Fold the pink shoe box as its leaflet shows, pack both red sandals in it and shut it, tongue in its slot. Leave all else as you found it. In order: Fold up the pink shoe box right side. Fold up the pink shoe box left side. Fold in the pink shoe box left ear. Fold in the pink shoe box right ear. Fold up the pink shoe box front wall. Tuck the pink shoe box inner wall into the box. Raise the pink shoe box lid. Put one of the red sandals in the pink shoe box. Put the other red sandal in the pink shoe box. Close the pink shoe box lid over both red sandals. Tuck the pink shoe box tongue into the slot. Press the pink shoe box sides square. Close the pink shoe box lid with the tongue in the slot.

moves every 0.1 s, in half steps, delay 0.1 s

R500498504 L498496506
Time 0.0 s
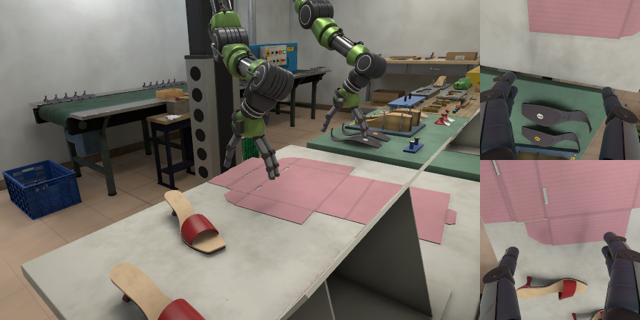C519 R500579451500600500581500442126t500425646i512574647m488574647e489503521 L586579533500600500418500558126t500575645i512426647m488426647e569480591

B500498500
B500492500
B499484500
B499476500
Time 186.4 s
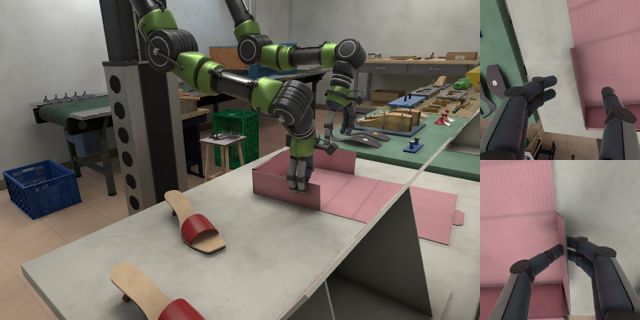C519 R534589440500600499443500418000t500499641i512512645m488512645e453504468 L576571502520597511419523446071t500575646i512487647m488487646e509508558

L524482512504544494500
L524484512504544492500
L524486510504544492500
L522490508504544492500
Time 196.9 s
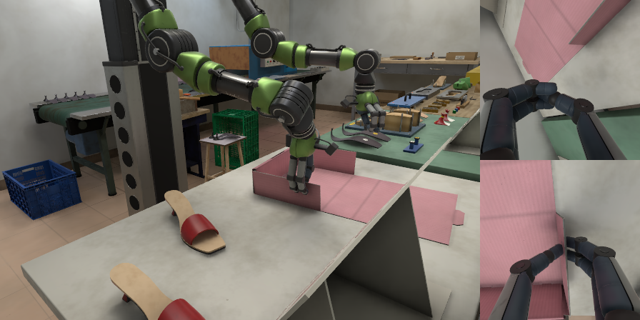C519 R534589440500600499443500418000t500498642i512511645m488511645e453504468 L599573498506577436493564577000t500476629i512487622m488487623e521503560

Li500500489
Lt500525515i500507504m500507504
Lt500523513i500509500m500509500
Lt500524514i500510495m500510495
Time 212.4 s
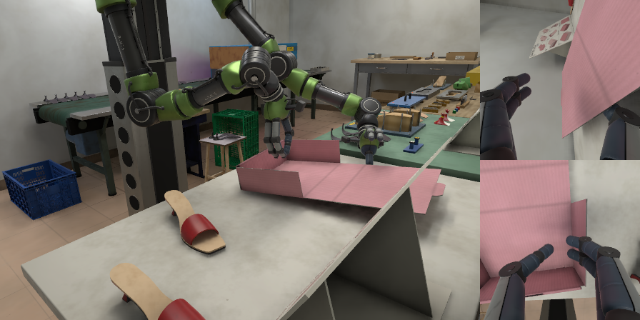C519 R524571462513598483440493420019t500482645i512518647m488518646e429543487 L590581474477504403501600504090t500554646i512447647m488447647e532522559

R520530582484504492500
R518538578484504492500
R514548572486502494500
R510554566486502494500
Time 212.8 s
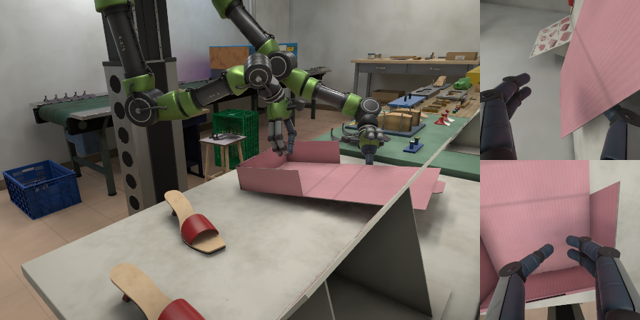C519 R528576476515595473438488423019t500482645i512518647m488518646e426544491 L590581474477504403501600504090t500554645i512447647m488447647e532522558

R506564558488502494500
R504572550488502494500
R504562536
R502538520494500498500 Lt500500501
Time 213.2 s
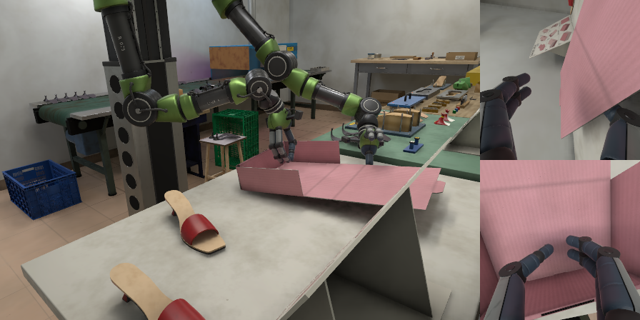C519 R530588487518592464436483425019t500482645i512518647m488518646e423544493 L590581474477504403501600504090t500554645i512447647m488447647e532522558

R500514508498500498500
R498502502
hold
hold
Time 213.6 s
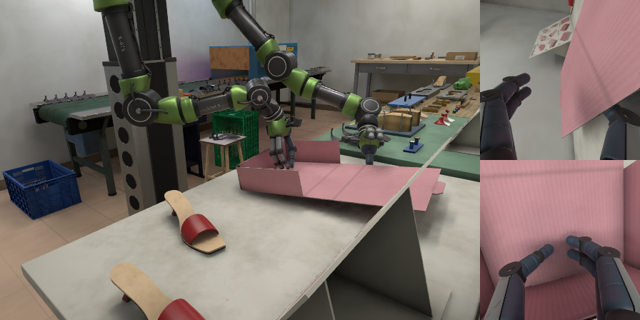C519 R531591489518591463436482425019t500482645i512518647m488518646e422544493 L590581474477504403501600504090t500554646i512447647m488447647e532522558

hold
R498504500
R498510500
R498514500
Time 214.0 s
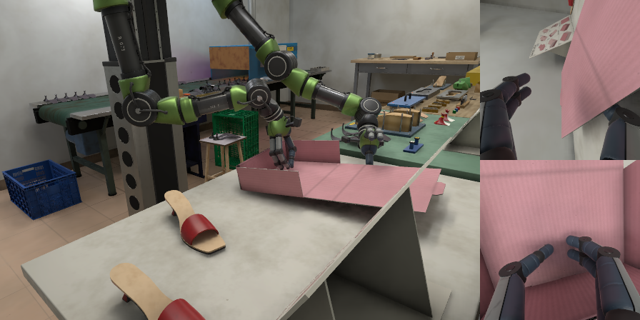C519 R530592489519591463436483425019t500482645i512518647m488518646e422544493 L590581474477504403501600504090t500554646i512447647m488447647e532522558

R498514502
R496514502 Lt500499500
R496514502 Lt500499499
R496516500
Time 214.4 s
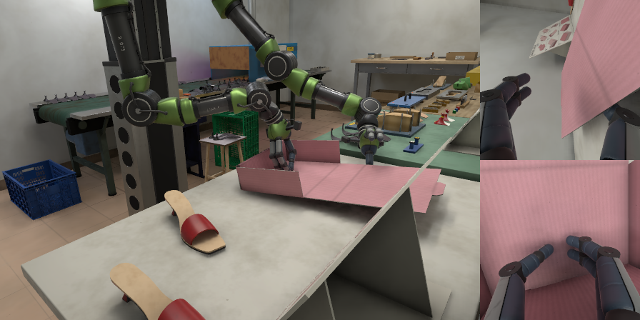C519 R530594489518591463436482425019t500482645i512518647m488518646e422544493 L590581474477504403501600504090t500554646i512447647m488447647e532522558

R498516500
R496518500
R496518500t500499501
R494522500t500498501
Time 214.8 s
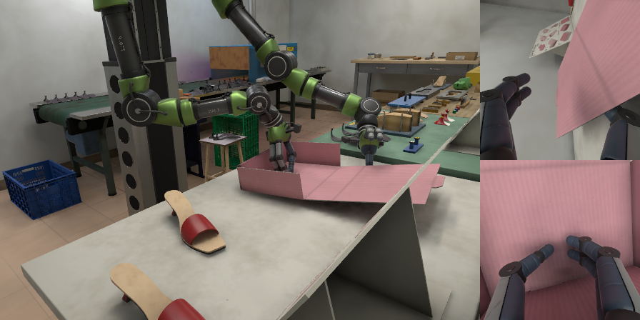C519 R531596489519591463436483425018t500483645i512518647m488518646e422544493 L590581474477504403501600504090t500555645i512447647m488447647e532522558

R492522500t500497502
R492522498t500496502 Lt500498501
R490518498t500495502
Rt500494502 Lt500497501
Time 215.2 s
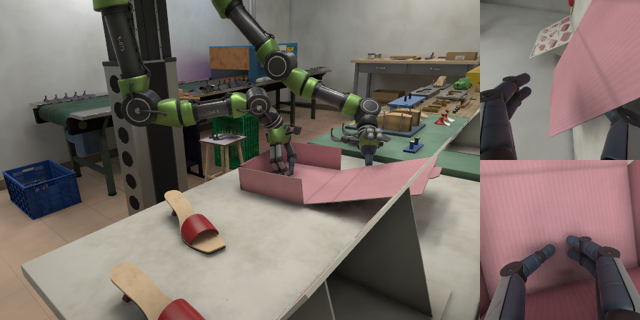C519 R531598489520591463436484425016t500484644i512518647m488518646e422544493 L590581474477504403501600504092t500556645i512447647m488447647e532522558

Rt500493503
Rt500493503 Lt500496501
Rt500492503
Rt500492503
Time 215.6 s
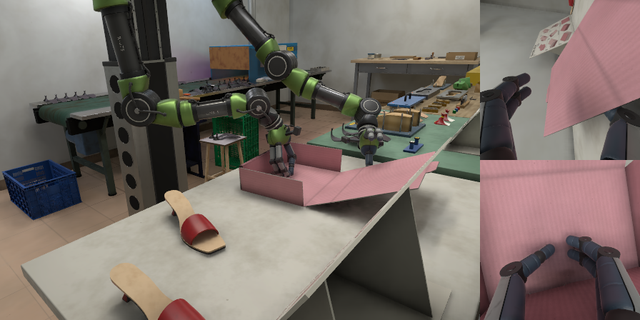C519 R531598489520591463436484425017t500484645i512518647m488518646e422544493 L590581474477504403501600504091t500555645i512447647m488447647e532522558

Rt500491503
R492514500 L498496502500500498500
Rt500491503 L494492506498504492500
R492518502t500490503 L490488512496506486500
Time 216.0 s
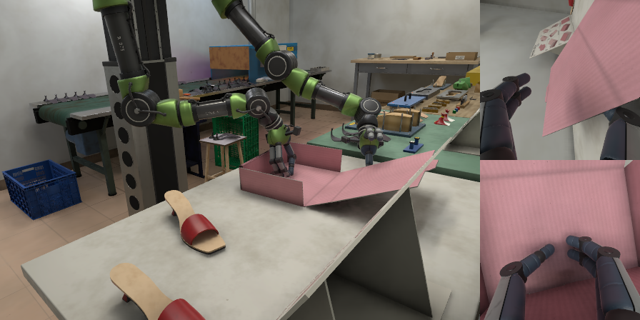C519 R531598489520591463436484425018t500483645i512518647m488518646e422544493 L590581474477504403501600504090t500554646i512447647m488447647e532522558

L486484514496508482500
R492520500t500489503 L484480512496508482500
L484478510496508482500
Rt500488503 L484476508494508482500
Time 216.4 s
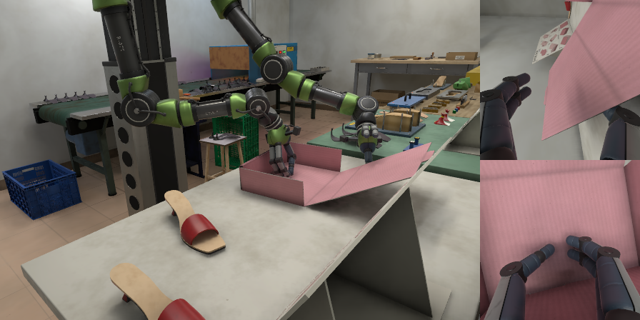C519 R531598490520591463435484425017t500483645i512518647m488518646e422544493 L588579476473503404511599500089t500554646i512447647m488447647e527527561

R492520498 L482476510494508482500
Rt500487504 L480478510494508480500
Rt500486504 L480478510494508480500t500498500
L480480510494510480500
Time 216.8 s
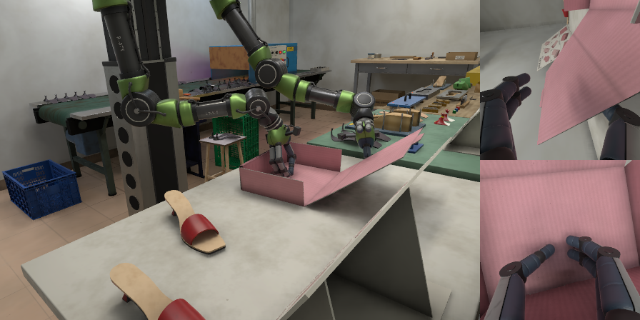C519 R531598489520591463436484425017t500483644i512518647m488518646e422544493 L585575478469503405522597496089t500554646i512447647m488447647e522531564

Rt500485504 L480480512494510482500
L478482514496508482500
Rt500484505 L476484516496508482500t500499500
L476484516494508482500
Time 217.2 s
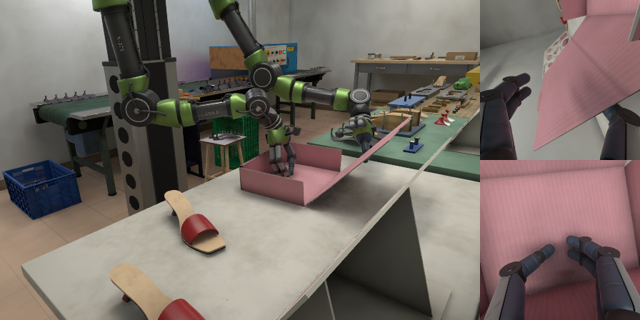C519 R531598489520591463436484425018t500483644i512518647m488518646e422544493 L581572480464504407532594491089t500553646i512447647m488447647e518533566

Rt500484505 L478486516494508482500
Rt500483504 L478486516494508482500
Rt500483504 L478488516496508482500t500499500
L478488516496508484500
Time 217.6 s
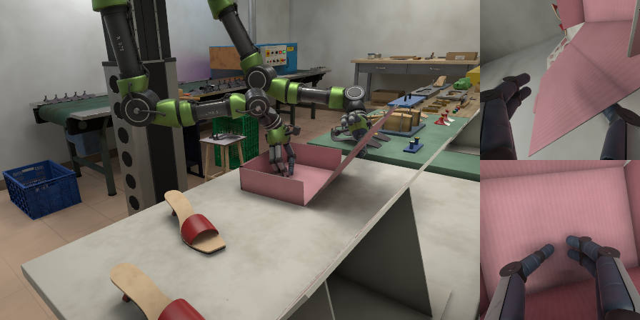C519 R531598489520591463436484425018t500483645i512518647m488518646e422544493 L578570482460504408540591487090t500554645i512447647m488447647e515535567

Rt500482504 L478490516496508484500
L478492516494508484500
L478492518494506484500
Rt500482504 L478490518494506484500
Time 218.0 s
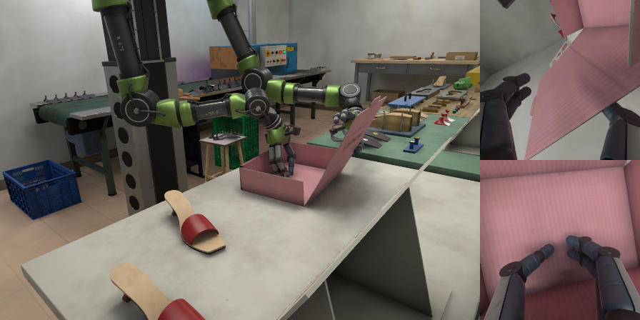C519 R531598489520591463436484425018t500482645i512518647m488518646e422544493 L574569484456506410548586482090t500554645i512447647m488447647e511537569

Rt500481504 L476490518496506484500
L476492518496508482500
L476496518496508484500
Rt500481504 L478500518494508484500
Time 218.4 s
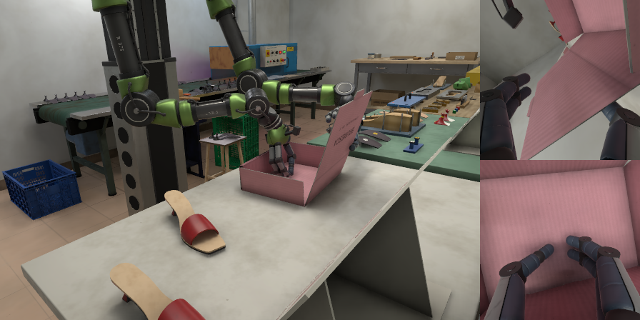C519 R530598489520591463436484425019t500482645i512518647m488518646e422544493 L570567488453508412557579477090t500554645i512447647m488447647e506539572

L478500516494506484500
Rt500480504 L478500516494506484500t500499501
L476498518496506484500
L478500516496506486500
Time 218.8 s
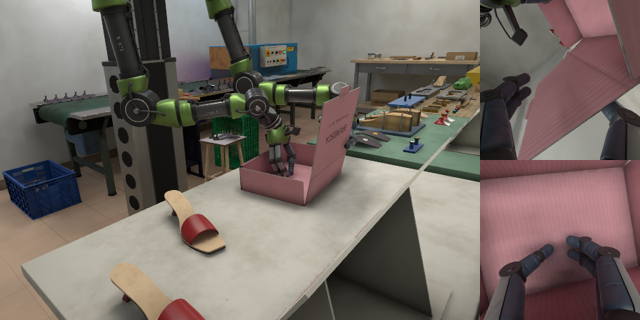C519 R530598489520591463436484425019t500482645i512518647m488518646e422544493 L566567490450510414563572472090t500555646i512447647m488447647e502541574

L484500512t500498500
hold
Rt500479505
Lt500498500
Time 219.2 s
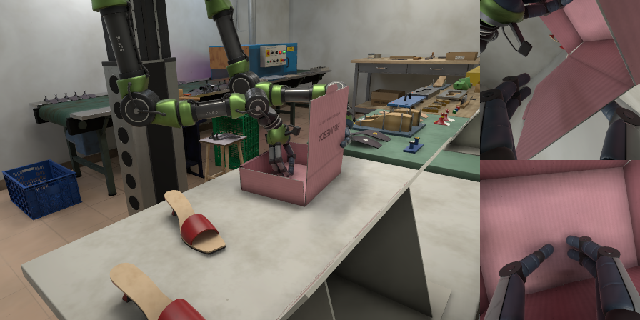C519 R530598489520591463436484425019t500482645i512518647m488518646e422544493 L563567492449511415566569469090t500555646i512447647m488447647e500541575

hold
Rt500479504
L498500502500502498500t500498500
L494502504498502494500
L492502506498504492500
